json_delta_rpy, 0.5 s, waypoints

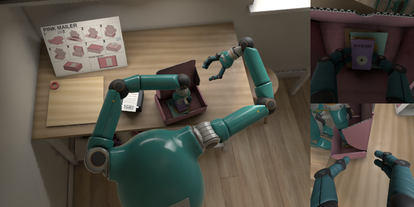R 415 -394 972, 0 70 -72, 100 1 0, 58, tips 0 -38 145, 12 37 147, -12 37 147. L 340 -224 847, 0 0 -100, -8 100 0, 45, tips 0 31 145, 12 -31 147, -12 -31 147. Base. Camera -302 57 2286, 43 -9 -90, -27 -96 -3

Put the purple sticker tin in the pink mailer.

{"right": {"position": {"x": 0.2, "y": -0.1, "z": -0.1}, "rotation": {"roll": -0.2, "pitch": 0.2, "yaw": 0.2}, "thumb": {"thumb_x": 0.0, "thumb_y": 0.3, "thumb_z": 0.0}, "index": {"index_x": 0.0, "index_y": -0.2, "index_z": -0.2}, "middle": {"middle_x": 0.0, "middle_y": 0.6, "middle_z": 0.6}}, "left": {"position": {"x": 0.0, "y": 0.2, "z": -1.1}, "rotation": {"roll": -0.1, "pitch": 0.0, "yaw": 0.0}, "grip": 0.43, "thumb": {"thumb_x": 0.0, "thumb_y": 5.1, "thumb_z": 0.3}, "index": {"index_x": 0.0, "index_y": -5.4, "index_z": 0.1}, "middle": {"middle_x": 0.0, "middle_y": -5.4, "middle_z": 0.1}}, "base": {"forward": -0.2, "left": -0.2, "turn_left": 0.0}}
